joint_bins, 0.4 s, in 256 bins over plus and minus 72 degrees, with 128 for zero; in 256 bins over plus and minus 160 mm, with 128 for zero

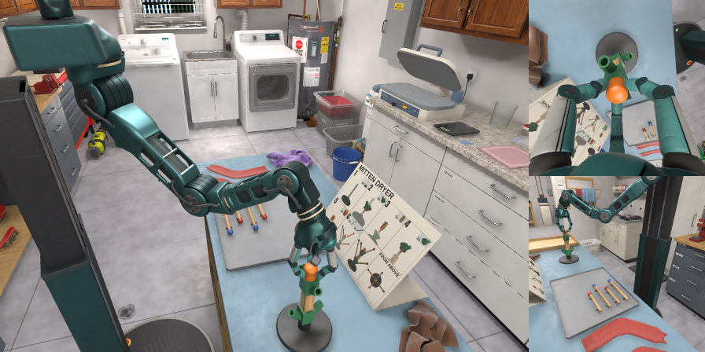R joints 54 42 80 -9 -83 -167, 393 -469 240, 0 0 -100, -35 94 0, 31, tips 0 -23 154, 20 12 154, -21 12 153. Torso joints 806. Base. Camera 7 -872 834, 45 73 -52, 85 -52 1

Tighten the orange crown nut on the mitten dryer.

128 128 128 128 128 128 23 128 139 122 115 120 119 141 120 120 128 128 128 128
